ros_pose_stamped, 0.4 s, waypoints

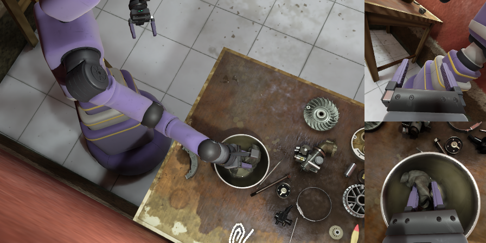R 423 -456 59, 61 -21 -76, -30 -95 2, 26. L 240 124 6, -10 -98 -15, -95 5 30, 68. Camera 260 -677 1312, 1 31 -95, 95 -30 -9
right_pose: {position: {x: 0.4235, y: -0.4562, z: 0.0590}, orientation: {x: 0.928, y: -0.140, z: 0.341, w: 0.062}}
right_gripper: {position: 0.0256}
left_pose: {position: {x: 0.2404, y: 0.1236, z: 0.0062}, orientation: {x: 0.590, y: -0.477, z: 0.358, w: 0.544}}
left_gripper: {position: 0.0680}

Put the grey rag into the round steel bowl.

right_pose: {position: {x: 0.4223, y: -0.4562, z: 0.0617}, orientation: {x: 0.927, y: -0.141, z: 0.341, w: 0.062}}
right_gripper: {position: 0.0492}
left_pose: {position: {x: 0.2410, y: 0.1240, z: 0.0058}, orientation: {x: 0.590, y: -0.478, z: 0.358, w: 0.544}}
